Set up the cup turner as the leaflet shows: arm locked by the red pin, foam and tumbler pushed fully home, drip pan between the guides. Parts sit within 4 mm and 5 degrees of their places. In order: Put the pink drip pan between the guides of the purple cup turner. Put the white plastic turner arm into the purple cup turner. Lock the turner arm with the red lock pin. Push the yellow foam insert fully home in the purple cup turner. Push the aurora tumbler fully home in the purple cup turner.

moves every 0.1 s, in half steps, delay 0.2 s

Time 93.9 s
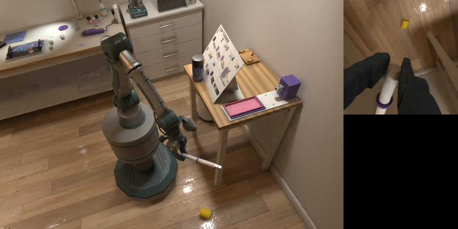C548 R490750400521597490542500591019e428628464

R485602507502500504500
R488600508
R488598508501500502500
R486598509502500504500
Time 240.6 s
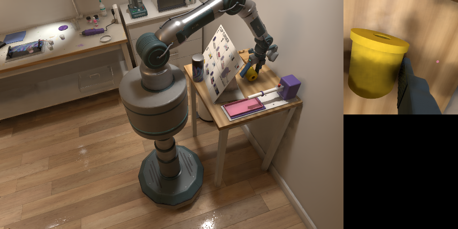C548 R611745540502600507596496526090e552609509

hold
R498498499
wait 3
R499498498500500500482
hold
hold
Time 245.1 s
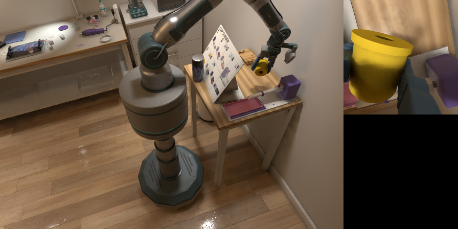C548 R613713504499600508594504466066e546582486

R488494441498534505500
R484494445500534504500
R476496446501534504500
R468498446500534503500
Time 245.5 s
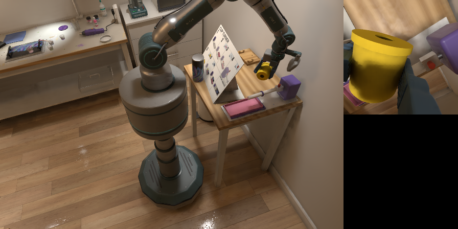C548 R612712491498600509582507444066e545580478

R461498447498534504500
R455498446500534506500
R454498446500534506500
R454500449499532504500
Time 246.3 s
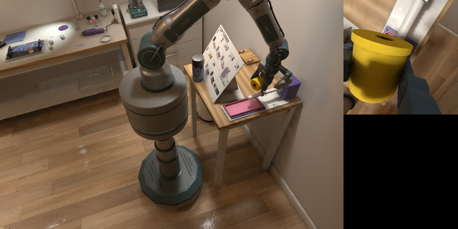C548 R597712469497599511546511412066e540573465

R408508472499514502500
R412512477499512502500
R431522484499510502500
R451532494
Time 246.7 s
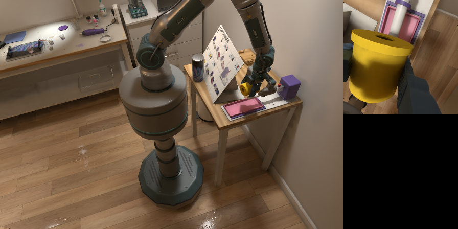C548 R580714462497599512533512406066e534567460

R474544502
R488552507
R496554507500500500500
R498552508
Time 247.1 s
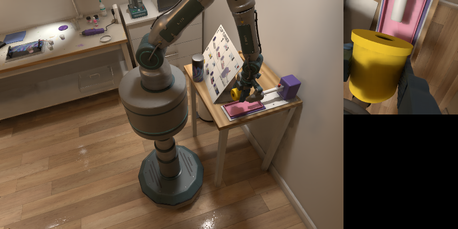C548 R569720460497599512528512405066e535568458

R498542506
R499528504
R499512504
hold
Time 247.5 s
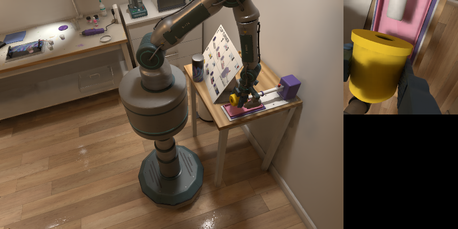C548 R569732461496599512528512405066e542577458

R497498501
hold
hold
hold
R497498503
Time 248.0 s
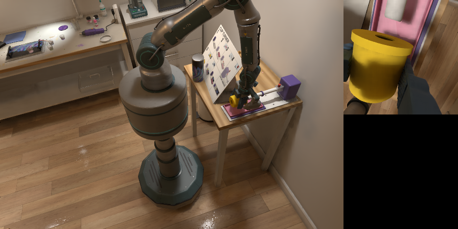C548 R569734461497599512528512405066e544578458

hold
R499498504
hold
hold
hold
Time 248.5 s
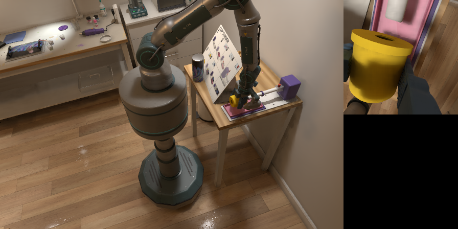C548 R569734462497599512528512405066e544579458

R499496502
R503496503
R506498506
R506498506
R507498504
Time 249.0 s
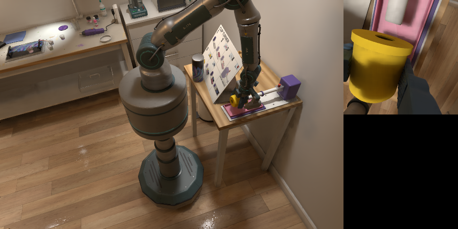C548 R570734462497599512528512405066e544579458

R506498502
hold
hold
hold
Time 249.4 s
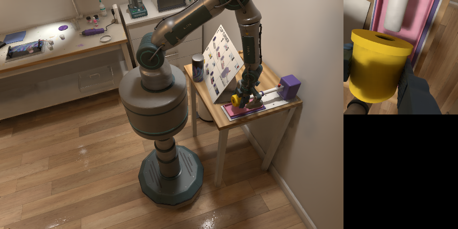C548 R572734462496599512528512405066e544579459

hold
R500500500501500496500
R504502499
R504502499
R506500500501500498500
R506498502
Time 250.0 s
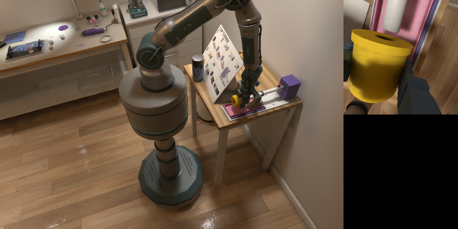C548 R572734462498599512528512405066e544580458

R506496502
R503496503
R503496503
R503498503
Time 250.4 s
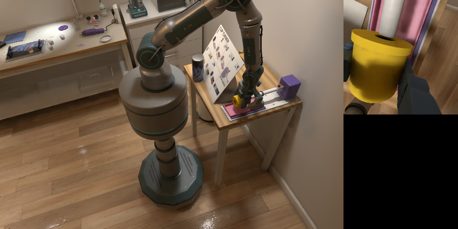C548 R574734462499599513529512405066e545580458

R505498504
R505496504
R507496504
R507496504
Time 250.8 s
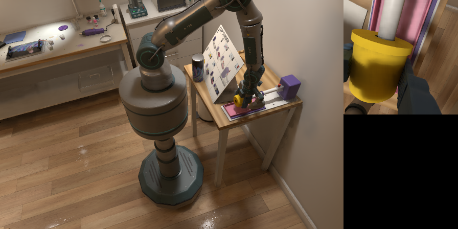C548 R575734463499599513528512405066e545580459

R507498504
R510498503
R510498503
R510496503
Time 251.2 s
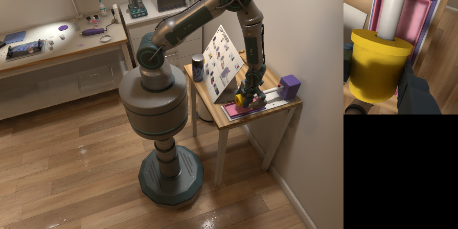C548 R577734463498599513529512405066e545581459

R507496504
hold
hold
hold
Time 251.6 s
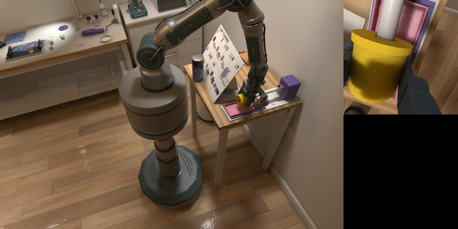C548 R580734464499599513529512405066e546581460

hold
R504498501
R508498502
R509496505
R509496505
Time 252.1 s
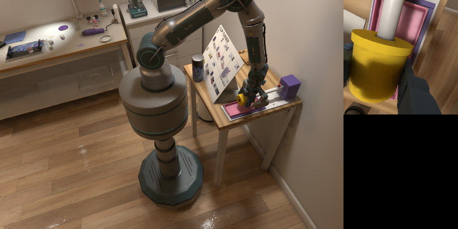C548 R580734464499599513529512405066e546582460

R509496505
R509498505
R508498507
R508496507
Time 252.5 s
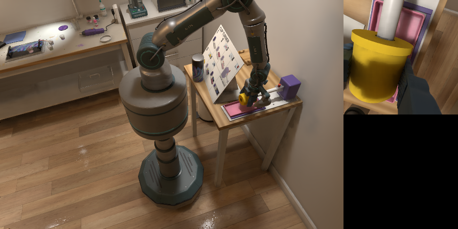C548 R583734465498599513529512405066e547582460

R509496505
R510496503
R510498503
R509498505
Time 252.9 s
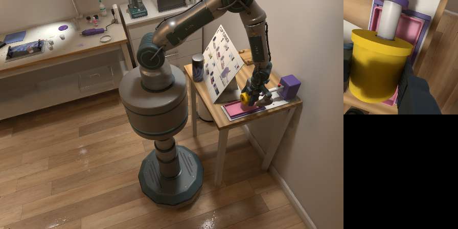C548 R585734466499599513529512405066e547583461

R509498505
R507496504
R507496504
R509498505
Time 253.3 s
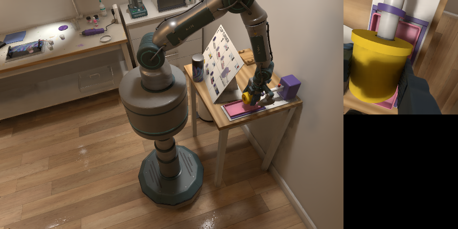C548 R588734466499599513529512405066e548584462

R510498503
R510496503
R507496504
R509496505
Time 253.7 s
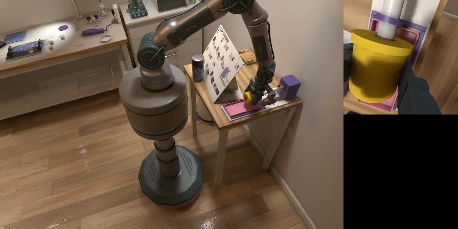C548 R590734467498599513529512405066e548585462

R509496505
R507498504
R505498504
R503498503
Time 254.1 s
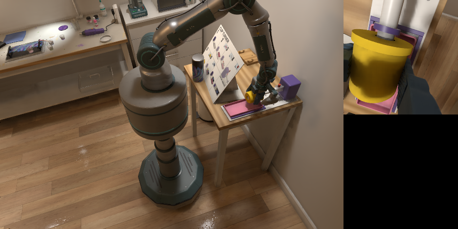C548 R592734467498599513529512405066e549585463

R503496503
R501496503
R503496503
hold
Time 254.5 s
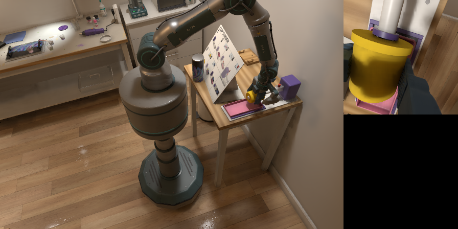C548 R594734468499599513529512405066e549586463

R506498502
R505498504
R507498504
hold
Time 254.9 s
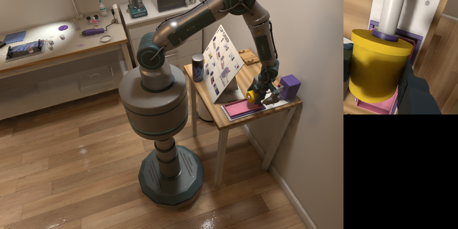C548 R594734468498599513529513405066e549586463

hold
R503496503
R501496503
R497496501
R496496501
